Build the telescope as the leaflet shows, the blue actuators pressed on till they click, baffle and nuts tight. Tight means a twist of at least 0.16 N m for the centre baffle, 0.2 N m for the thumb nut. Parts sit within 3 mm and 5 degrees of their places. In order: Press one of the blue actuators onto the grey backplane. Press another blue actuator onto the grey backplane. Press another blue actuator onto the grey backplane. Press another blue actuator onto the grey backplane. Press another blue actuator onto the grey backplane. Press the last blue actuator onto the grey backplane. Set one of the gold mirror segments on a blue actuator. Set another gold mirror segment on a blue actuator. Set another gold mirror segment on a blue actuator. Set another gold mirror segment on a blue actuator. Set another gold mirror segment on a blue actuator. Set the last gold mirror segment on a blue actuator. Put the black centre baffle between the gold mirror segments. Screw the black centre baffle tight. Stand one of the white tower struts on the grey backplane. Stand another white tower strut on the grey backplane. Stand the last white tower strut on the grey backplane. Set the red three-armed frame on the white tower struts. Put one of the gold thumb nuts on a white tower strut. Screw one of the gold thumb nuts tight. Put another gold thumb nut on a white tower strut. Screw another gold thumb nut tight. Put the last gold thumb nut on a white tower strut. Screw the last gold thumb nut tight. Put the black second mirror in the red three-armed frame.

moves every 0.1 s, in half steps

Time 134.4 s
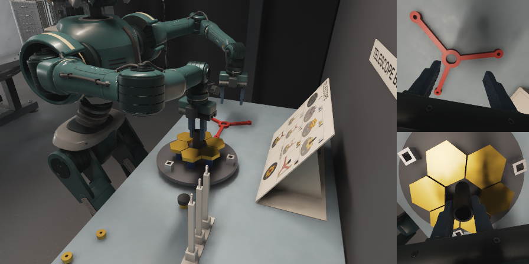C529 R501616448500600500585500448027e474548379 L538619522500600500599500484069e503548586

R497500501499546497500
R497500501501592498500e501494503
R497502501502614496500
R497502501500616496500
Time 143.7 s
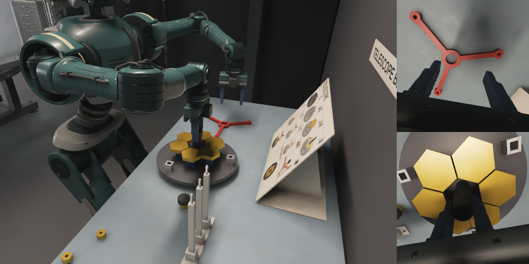C529 R501616448500600500546500589027e474547379 L538619522500600500599500484069e503548586

R497500501501614498500
R497500501501614498500e501492503
R497500501502616496500
R497500501502608496510
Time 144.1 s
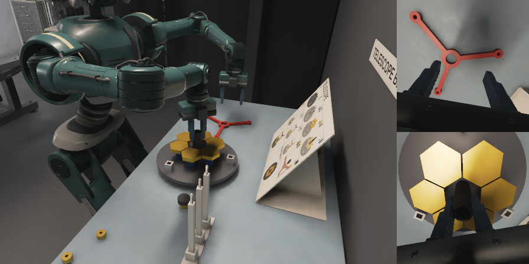C529 R501616448499600500593500537027e474546379 L539619522500600500599500484069e503548586

R497500501502568496500
R497500501501528498500
hold
R502500501500494500500
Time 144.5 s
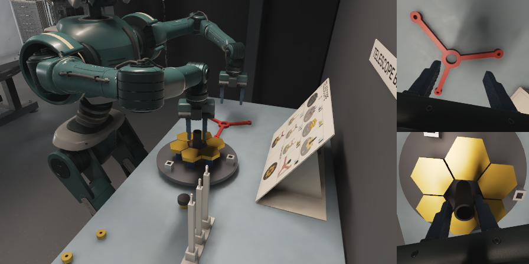C529 R501616448500600500600500497037e474547379 L538619522500600500599500484069e503548586

R502500501500454500500
R500500500500412500500
R500500500497390501500
R500500500497388501500
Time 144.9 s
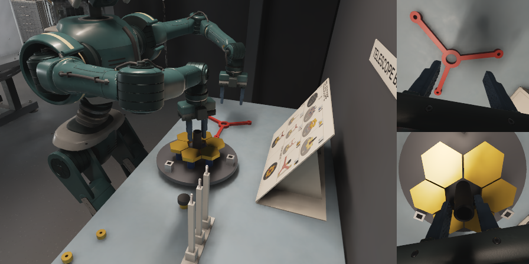C529 R501616448500600500588500547037e474547379 L538619522500600500599500484069e503548586

R500500500499388502500
R500502500499388502500
R500500500497386501500
R500500500497384501500e501494503
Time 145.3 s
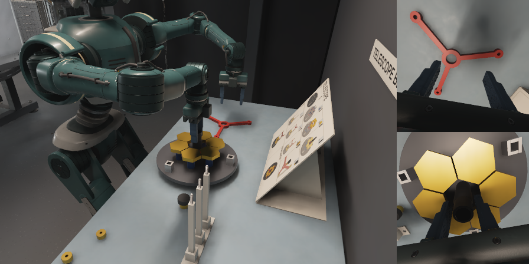C529 R501617448500600500536500593037e474548379 L538619522500600500599500484069e503548586

R500500500498386504500
R500500500498388504500
R500500500499386502500
R500500500499388502500
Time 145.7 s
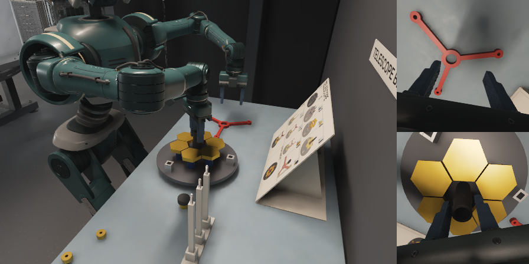C529 R501616448500600500446500584037e474547379 L538619522500600500599500484069e503548586

R500500500497386501500
R500500500497388501500
R500500500499386502500
R500500500498386504500
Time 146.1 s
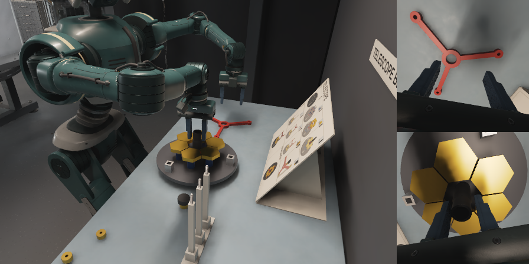C529 R501616448500600500402500518037e474548379 L538619522500600500599500484069e503548586

R500500500499388502500e502494505
R500500500499386502500
R500500500499386502500
R500500500497388501500 L500500500
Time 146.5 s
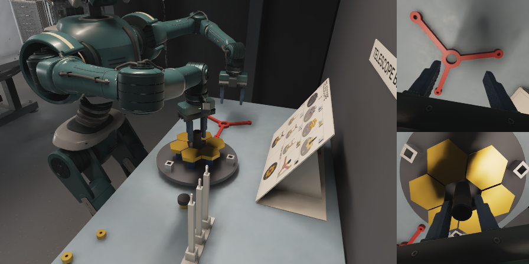C529 R501616448500600500420500440037e474547379 L538619522500600500599500484069e503548586

R500500500497388501500
R500500500497388503500
R500500500498386504500
R500500500499386502500
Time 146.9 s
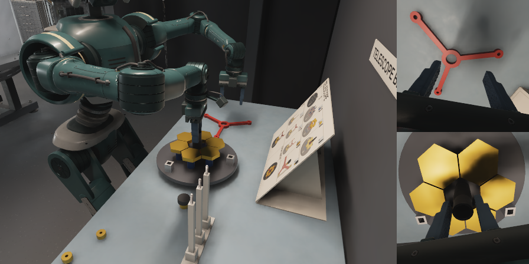C529 R501616448500600500488500401037e474548379 L538619522500600500599500484069e503548586

R500500500499384502500
R500500500497386501500
R500500500497388503500
R500500500497394503500
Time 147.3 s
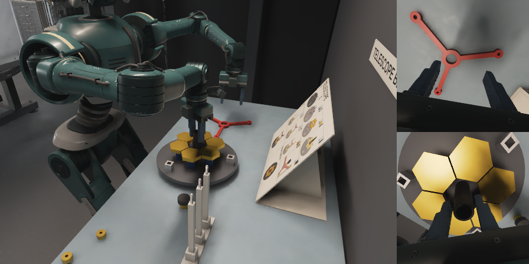C529 R501616448500600500566500425037e474548379 L538619522500600500599500484069e503548586

R500500500499432502500
hold
hold
R500500500500500500463
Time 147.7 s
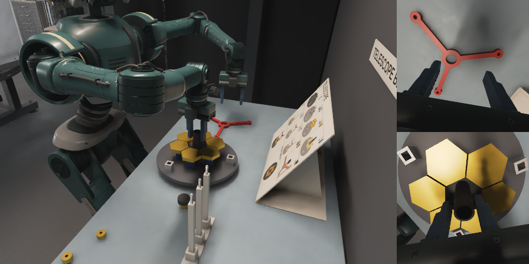C529 R501616448500600500585500447037e474548379 L538619522500600500599500484069e503548586

hold
hold
hold
hold
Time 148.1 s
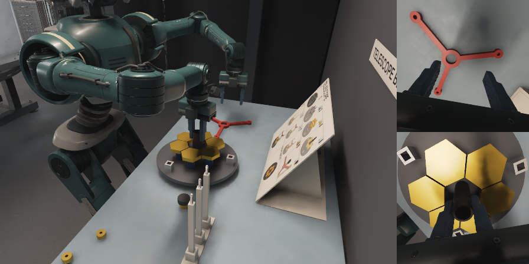C529 R501616448500600500585500448028e474548378 L538619522500600500599500484069e503548586

hold
R497500501501546498500e502492505
R497500501501592498500
R497500501500612496500
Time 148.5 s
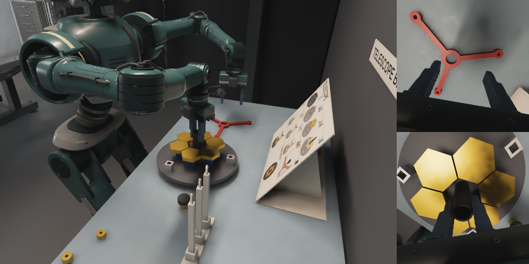C529 R501616448499600501557501418027e474548379 L538619522500600500599500484069e503548586

R497500501500614496500
R497500501500614496500
R497500501499616497500
R497500501499616497500e500494500
